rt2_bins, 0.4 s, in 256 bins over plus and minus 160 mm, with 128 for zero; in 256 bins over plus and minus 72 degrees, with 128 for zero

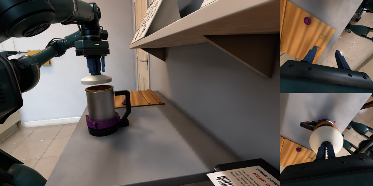R 402 51 211, 1 0 -100, -72 -70 0, 7. L 374 342 202, -1 0 -100, -97 -26 1, 60. Base. Camera 470 -549 286, 14 96 -25, 99 -16 -4

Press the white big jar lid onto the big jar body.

0 132 124 123 123 124 128 232 128 128 128 128 128 128 117 128 128 128
